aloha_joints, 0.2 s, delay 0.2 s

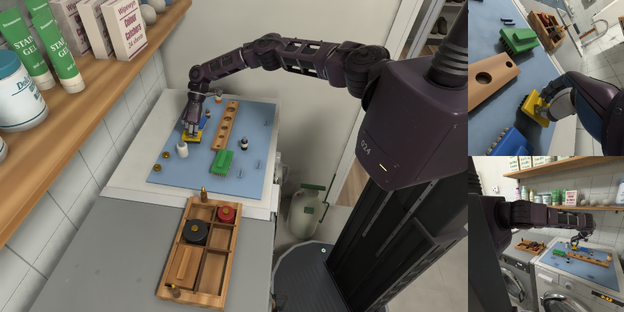R joints 63 69 -93 48 146 -61 -117, 453 -482 910, 18 -8 -98, 37 93 -1, 13, tips 12 25 104, 20 50 105, 5 51 105, -8 33 51, -18 33 46. Torso joints 756. Base. Camera 520 323 1603, -18 -67 -72, -96 27 -1
[1.098, 1.201, -1.617, 0.836, 2.540, -1.069, -2.037, 0.16, 0.012, 0.025, 0.104, 0.020, 0.050, 0.105, 0.005, 0.051, 0.105, -0.008, 0.033, 0.051, -0.018, 0.033, 0.046, 0.756, 0.000, 0.000, 0.000]

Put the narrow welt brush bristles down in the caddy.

[1.286, 1.364, -1.590, 1.179, 2.329, -1.060, -1.726, 0.00, 0.015, 0.045, 0.097, 0.018, 0.039, 0.102, 0.005, 0.042, 0.101, -0.008, 0.034, 0.049, -0.018, 0.034, 0.043, 0.756, 0.000, 0.000, 0.000]
